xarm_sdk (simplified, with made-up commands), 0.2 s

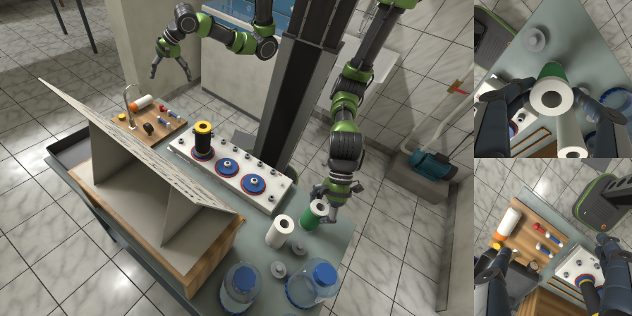R 319 -419 202, 0 0 -100, -61 79 0, 126, tips 0 -75 145, 12 74 146, -12 74 146. L 489 318 112, 0 0 -100, 82 57 0, 53, tips 0 35 145, 12 -34 147, -12 -35 147. Base. Camera 971 207 750, -60 -25 -76, -51 85 12
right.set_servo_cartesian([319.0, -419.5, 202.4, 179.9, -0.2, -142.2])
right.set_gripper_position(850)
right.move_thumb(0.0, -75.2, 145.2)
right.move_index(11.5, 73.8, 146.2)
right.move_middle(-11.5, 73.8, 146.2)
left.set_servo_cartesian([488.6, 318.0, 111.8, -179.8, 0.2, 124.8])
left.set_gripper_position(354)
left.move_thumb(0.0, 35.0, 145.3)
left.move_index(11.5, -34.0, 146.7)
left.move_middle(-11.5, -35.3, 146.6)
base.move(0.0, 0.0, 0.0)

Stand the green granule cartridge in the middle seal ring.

right.set_servo_cartesian([319.0, -419.3, 202.5, 179.9, -0.1, -142.2])
right.move_index(11.5, 73.7, 146.3)
right.move_middle(-11.5, 73.7, 146.3)
left.set_servo_cartesian([488.6, 318.1, 111.7, -179.9, 0.2, 124.8])
left.set_gripper_position(241)
left.move_thumb(0.0, 12.4, 138.6)
left.move_index(11.5, -14.9, 142.4)
left.move_middle(-11.5, -15.0, 142.4)
base.move(0.3, 0.0, 0.0)
